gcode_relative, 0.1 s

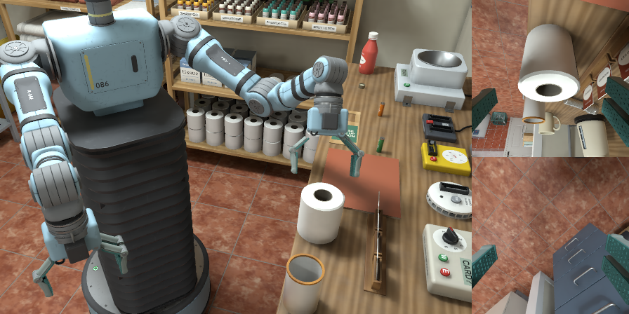R 553 -212 66, 0 0 -100, 0 100 0, 120. L 576 315 134, 48 -31 -82, 55 84 0, 120. Camera 1110 -200 705, -71 39 -59, 47 88 1

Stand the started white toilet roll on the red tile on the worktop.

T1 G91 G1 X0.0 Y0.0 Z0.0 A0.0 B0.0 C0.0 S120.0
T2 G91 G1 X6.2 Y-4.3 Z-10.0
